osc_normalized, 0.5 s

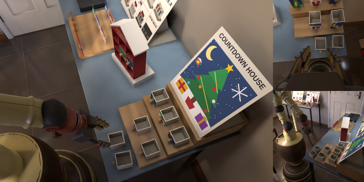R 448 -38 880, 38 -1 -93, -6 -100 -1, 61. Base. Camera 474 -325 1639, 18 48 -86, 94 -35 0

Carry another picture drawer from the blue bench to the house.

[-0.020, -0.037, -0.017, 0.007, -0.005, -0.037, 0.07, 0.000, 0.000, 0.000]
